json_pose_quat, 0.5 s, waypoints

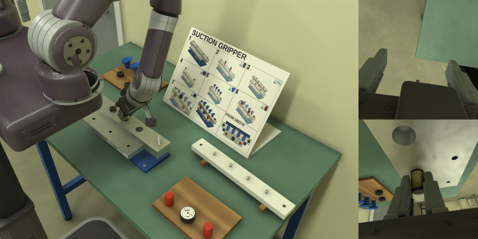R 266 -69 128, 0 55 -83, -100 0 0, 21. L 241 499 293, 0 0 -100, 0 -100 0, 94. Base. Camera -219 -786 838, 54 53 -65, 70 -71 0
{"right": {"position": [0.266, -0.069, 0.128], "rotation": [0.203, -0.677, 0.677, 0.204], "gripper": 0.021}, "left": {"position": [0.241, 0.499, 0.293], "rotation": [0.001, 1.000, 0.000, -0.001], "gripper": 0.094}, "base": [0.000, 0.000, 0.000]}

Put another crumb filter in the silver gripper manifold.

{"right": {"position": [0.266, -0.069, 0.125], "rotation": [0.204, -0.677, 0.677, 0.204], "gripper": 0.042}, "left": {"rotation": [0.000, 1.000, 0.000, -0.001]}}
